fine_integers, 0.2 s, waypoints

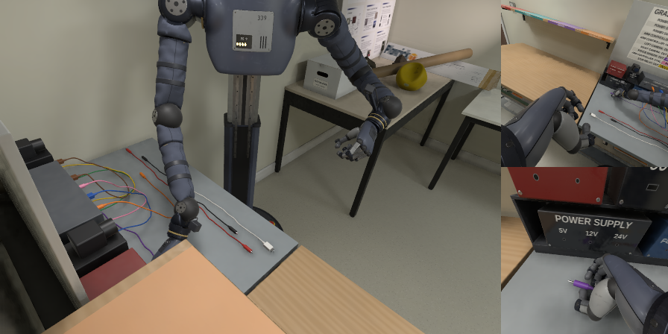R 608 -233 -3, 46 26 -85, 49 -87 0, 10, tips 18 29 106, 17 65 107, 7 43 74, -10 40 66, -21 39 60. L 359 253 294, -12 -75 -65, -99 16 -1, 13, tips 17 -27 107, 17 -67 108, 6 -44 74, -10 -40 66, -21 -39 60. Base. Camera 1105 -101 786, -80 10 -59, 8 99 6
60803,-23253,-335,-28017,-7306,-8018,1000,1794,2923,10616,1750,6532,10730,667,4313,7395,-988,4029,6596,-2131,3904,5959,35904,25322,29416,15475,-18196,7212,1308,1682,-2717,10656,1722,-6679,10791,649,-4371,7449,-988,-3972,6645,-2143,-3896,5993,0,0,0

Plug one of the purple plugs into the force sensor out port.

60810,-23245,-545,-28043,-7283,-8005,325,1697,3420,10618,1750,6131,10730,666,4319,7411,-991,4027,6605,-2079,3959,5876,35907,25316,29422,15477,-18196,7211,1335,1680,-2723,10655,1724,-6696,10788,648,-4377,7465,-992,-3973,6658,-2130,-3896,5997,4,-3,2
